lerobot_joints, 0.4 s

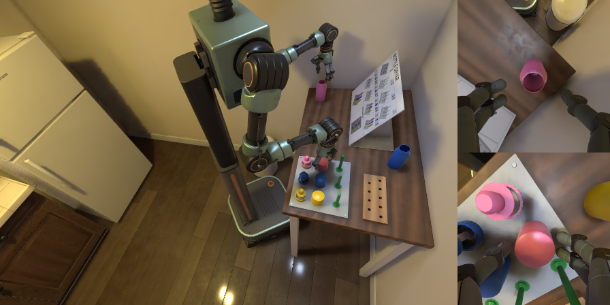R joints -20 1 110 2 -91 -17, 300 -239 63, -1 2 -100, 95 30 -1, 61, tips 0 -39 146, 12 39 147, -12 38 147. L joints 30 -5 70 -4 -101 -88, 573 199 172, 0 0 -100, -1 100 0, 73, tips 0 46 145, 12 -44 146, -12 -44 147. Torso joints 940. Base. Camera -116 -732 994, 3 64 -77, 92 -32 -23
{"right_j1.pos": -20.4, "right_j2.pos": 1.4, "right_j3.pos": 110.3, "right_j4.pos": 2.3, "right_j5.pos": -90.6, "right_j6.pos": -17.2, "right_grip.pos": 48, "right_thumb_x.pos": 0.0, "right_thumb_y.pos": -39.4, "right_thumb_z.pos": 145.5, "right_index_x.pos": 11.5, "right_index_y.pos": 38.7, "right_index_z.pos": 147.0, "right_middle_x.pos": -11.5, "right_middle_y.pos": 38.4, "right_middle_z.pos": 146.7, "left_j1.pos": 30.1, "left_j2.pos": -4.9, "left_j3.pos": 70.5, "left_j4.pos": -4.3, "left_j5.pos": -100.7, "left_j6.pos": -88.0, "left_grip.pos": 58, "left_thumb_x.pos": 0.0, "left_thumb_y.pos": 45.7, "left_thumb_z.pos": 145.4, "left_index_x.pos": 11.5, "left_index_y.pos": -44.5, "left_index_z.pos": 146.4, "left_middle_x.pos": -11.5, "left_middle_y.pos": -44.4, "left_middle_z.pos": 146.7, "t1.pos": 940.2, "forward.pos": 0.0, "left.pos": 0.0, "turn_left.pos": 0.0}

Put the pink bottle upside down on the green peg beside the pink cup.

{"right_j1.pos": -20.5, "right_j2.pos": 1.5, "right_j3.pos": 110.7, "right_j4.pos": 2.4, "right_j5.pos": -90.9, "right_j6.pos": -17.2, "right_grip.pos": 55, "right_thumb_x.pos": 0.0, "right_thumb_y.pos": -44.3, "right_thumb_z.pos": 145.4, "right_index_x.pos": 11.5, "right_index_y.pos": 43.7, "right_index_z.pos": 146.9, "right_middle_x.pos": -11.5, "right_middle_y.pos": 43.5, "right_middle_z.pos": 146.5, "left_j1.pos": 30.1, "left_j2.pos": -4.9, "left_j3.pos": 69.9, "left_j4.pos": -4.3, "left_j5.pos": -100.2, "left_j6.pos": -87.9, "left_grip.pos": 58, "left_thumb_x.pos": 0.0, "left_thumb_y.pos": 46.0, "left_thumb_z.pos": 145.4, "left_index_x.pos": 11.5, "left_index_y.pos": -44.8, "left_index_z.pos": 146.4, "left_middle_x.pos": -11.5, "left_middle_y.pos": -44.7, "left_middle_z.pos": 146.7, "t1.pos": 940.2, "forward.pos": 0.0, "left.pos": 0.1, "turn_left.pos": 0.0}
